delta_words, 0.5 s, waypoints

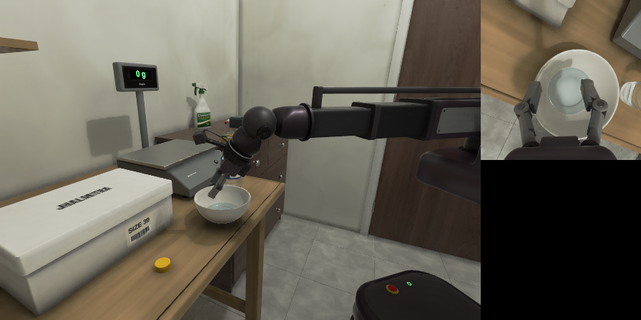R -64 245 546, -53 82 19, -2 -23 97, 46. Camera 358, 0 31 95, 100 -1 0

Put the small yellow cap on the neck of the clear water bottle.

R left 75 down 34 near 119 tipnear 1 ccw 21 tipright 28
